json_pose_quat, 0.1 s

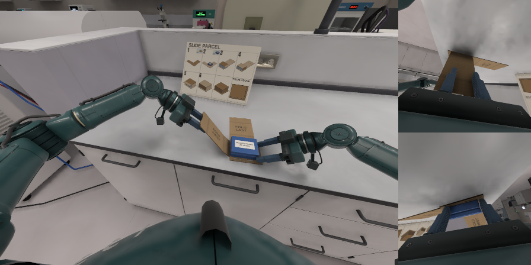R 442 -193 919, 18 77 -61, -97 25 3, 68. L 481 17 1000, -3 -79 -62, 100 -4 0, 36. Base. Camera 112 7 1302, 73 6 -68, 8 -100 0
{"right": {"position": [0.442, -0.193, 0.919], "rotation": [0.340, -0.543, 0.715, 0.280], "gripper": 0.068}, "left": {"position": [0.481, 0.017, 1.000], "rotation": [0.303, 0.649, 0.622, -0.315], "gripper": 0.036}, "base": [0.000, 0.000, 0.000]}

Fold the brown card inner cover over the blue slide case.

{"right": {"position": [0.442, -0.193, 0.917], "rotation": [0.337, -0.542, 0.716, 0.281]}, "left": {"position": [0.481, 0.010, 1.004], "rotation": [0.302, 0.652, 0.619, -0.316]}}
